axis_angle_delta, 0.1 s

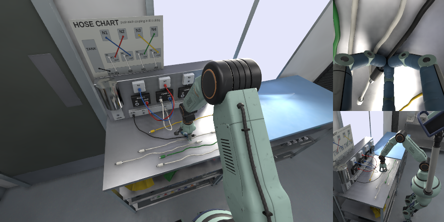R 464 -65 1, -2 -11 -99, 99 -13 -1, 3, tips 0 -13 132, 7 4 133, -5 4 134. Base. Head -15 45. Camera 50 189 696, 68 -18 -71, -26 -97 0

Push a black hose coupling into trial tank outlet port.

position: -0.1 0.0 -0.3; rotation: -0.18 0.59 0.79 0.1; gripper: 0.0; thumb: 0.0 0.1 0.0; index: -0.4 -0.2 -0.1; middle: 0.4 -0.3 -0.1
base: 0.0 0.0 0.0
head: -0.1 0.0
